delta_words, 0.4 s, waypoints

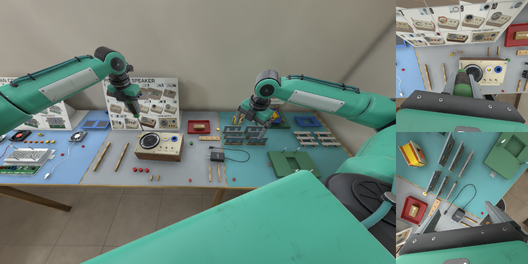R 222 427 396, 0 100 0, 64 0 -77, 110. L -287 381 467, -1 100 4, 97 2 -25, 29. Base. Head -20 49. Camera 612, 0 75 66, 100 0 0

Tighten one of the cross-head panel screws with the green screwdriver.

R right 0 L left 3 up 1 near 1 ccw 54 close 29 B500500500 E500500
